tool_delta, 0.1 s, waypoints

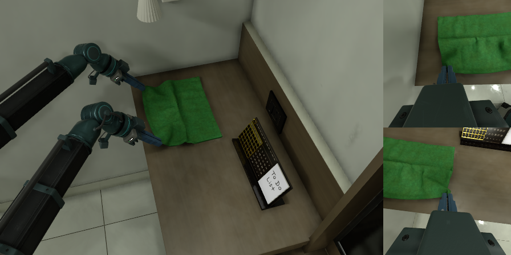R -111 869 605, 59 79 19, 30 0 -95, 2. L -184 870 849, 58 79 18, 30 -1 -95, 3. Camera 1706, 0 80 61, 100 0 0

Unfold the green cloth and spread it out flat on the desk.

R470498503500481499498 L470498504500481500497
